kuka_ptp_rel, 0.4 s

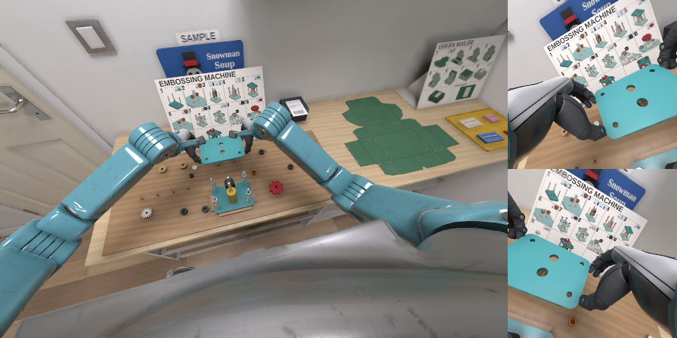R joints 32 15 -36 108 11 -87 54, 506 -85 162, 3 25 -97, 99 -14 -1, 49, tips 13 15 124, 23 79 125, 6 79 125. L joints 46 27 -55 108 21 -82 72, 506 84 162, 3 -24 -97, -99 -14 1, 50, tips 13 -15 124, 24 -79 126, 6 -80 125. Torso joints 382. Base. Camera 112 -17 624, 52 -13 -85, -24 -97 0

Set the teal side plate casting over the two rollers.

R: PTP_REL {A1 -7.61, A2 2.58, A3 -1.73, A4 17.53, A5 -3.78, A6 -9.67, A7 3.86}
R: GRIP(51.1)
R: SET_thumb({thumb_x 1.4, thumb_y 0.2, thumb_z 0.2})
L: PTP_REL {A1 -5.70, A2 3.36, A3 -0.83, A4 17.30, A5 -3.88, A6 -10.36, A7 5.84}
L: GRIP(51.3)
L: SET_thumb({thumb_x 1.0, thumb_y 0.1, thumb_z -0.2})
